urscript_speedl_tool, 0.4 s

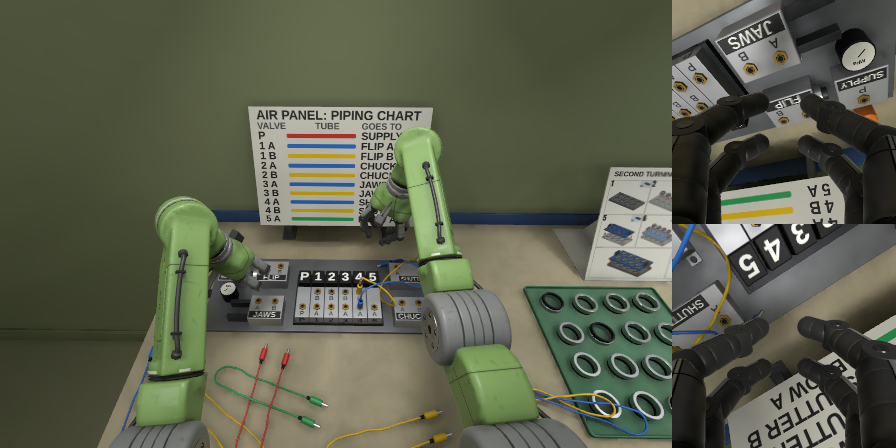R 103 576 531, -18 98 10, -86 -21 47, 20, tips 19 -18 147, 18 18 147, -18 18 147, -18 -18 147. L -189 593 421, 15 94 31, -91 0 42, 22, tips 18 19 147, 18 -19 146, -18 -19 146, -18 19 146. Base. Head 0 46. Camera 741, 0 72 70, 100 0 0

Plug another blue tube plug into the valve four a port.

speedl(in_tool([-0.010, 0.000, 0.038, 0.11, 0.04, 0.68]), a=5) # right
rq_move(214) # right
set_thumb([0.000, 0.000, 0.000]) # right
set_index([0.000, 0.000, 0.000]) # right
set_middle([0.000, 0.000, 0.000]) # right
set_ring([0.000, 0.000, 0.000]) # right
speedl(in_tool([0.000, 0.000, 0.000, 0.00, 0.00, 0.00]), a=5) # left
rq_move(210) # left
set_thumb([0.000, 0.000, 0.000]) # left
set_index([0.000, 0.000, 0.000]) # left
set_middle([0.000, 0.000, 0.000]) # left
set_ring([0.000, 0.000, 0.000]) # left
set_base([0.000, 0.000, 0.000])
set_head([0.00, 0.00])
